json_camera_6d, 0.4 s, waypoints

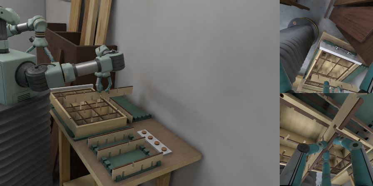R -240 -22 1535, -6 96 28, 57 26 -78, 21, tips 0 -6 144, 21 12 148, -22 12 147. L -660 -225 1608, -10 93 36, 0 -37 93, 142, tips 0 109 127, 95 -55 129, -95 -55 129. Base. Camera 715, 11 -92 -37
{"right": {"position": [-0.240, -0.022, 1.535], "rotation": [0.820, -0.116, 0.560, 0.569, 0.265, -0.779], "gripper": 0.021, "thumb": [0.000, -0.006, 0.144], "index": [0.021, 0.012, 0.148], "middle": [-0.022, 0.012, 0.147]}, "left": {"position": [-0.660, -0.225, 1.608], "rotation": [-0.995, -0.095, -0.038, -0.001, -0.366, 0.931], "gripper": 0.142, "thumb": [0.000, 0.109, 0.127], "index": [0.095, -0.055, 0.129], "middle": [-0.095, -0.055, 0.129]}, "base": [0.000, 0.000, 0.000]}

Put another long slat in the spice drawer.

{"right": {"position": [-0.246, -0.020, 1.530], "rotation": [0.684, -0.187, 0.705, 0.728, 0.231, -0.645], "gripper": 0.006, "thumb": [0.000, 0.010, 0.134], "index": [0.020, -0.001, 0.144], "middle": [-0.020, -0.001, 0.144]}, "left": {"position": [-0.660, -0.225, 1.607], "rotation": [-0.995, -0.095, -0.038, -0.001, -0.366, 0.931], "gripper": 0.142, "thumb": [0.000, 0.109, 0.127], "index": [0.096, -0.055, 0.128], "middle": [-0.096, -0.055, 0.128]}, "base": [0.000, 0.000, 0.000]}
